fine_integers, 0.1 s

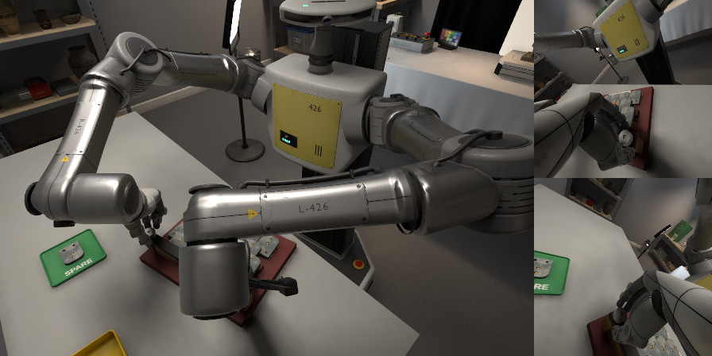R 605 -81 80, 0 0 -100, -71 -71 0, 32, tips 15 27 134, 26 75 136, 7 75 135, -11 43 71. L 578 170 81, 0 0 -100, 71 70 0, 32, tips 15 -27 134, 25 -75 135, 7 -75 135, -11 -44 71. Base. Camera 772 408 589, -58 -50 -64, -63 78 -4
60497,-8113,7966,28971,-12049,-50,3198,1461,2651,13412,2559,7454,13570,670,7485,13528,-1060,4320,7110,57816,17000,8081,-12049,-28955,-46,3209,1463,-2654,13399,2515,-7501,13516,685,-7466,13495,-1078,-4372,7086,0,0,0

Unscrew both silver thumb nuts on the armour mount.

60464,-8153,7695,28966,-12054,-57,3198,1472,2621,13417,2559,7474,13574,719,7524,13571,-1060,4359,7038,57852,17017,7786,-12039,-28944,-60,3236,1446,-2732,13422,2535,-7557,13600,675,-7538,13549,-1077,-4387,7059,11,-4,-3
